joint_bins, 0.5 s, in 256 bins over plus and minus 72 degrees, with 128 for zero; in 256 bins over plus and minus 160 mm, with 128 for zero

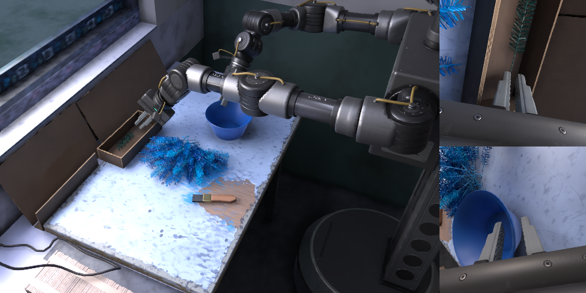R joints 81 12 -75 74 -61 -1 -66, 629 54 71, 16 62 -77, 59 -68 -43, 28. L joints 85 1 -90 15 -49 -21 10, 851 234 33, 61 19 -77, 78 -2 62, 9. Torso joints 605. Camera 150 1142 955, 30 -67 -68, -91 -41 0

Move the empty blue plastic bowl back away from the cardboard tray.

135 141 133 137 119 136 130 108 139 149 125 182 110 121 150 33 128
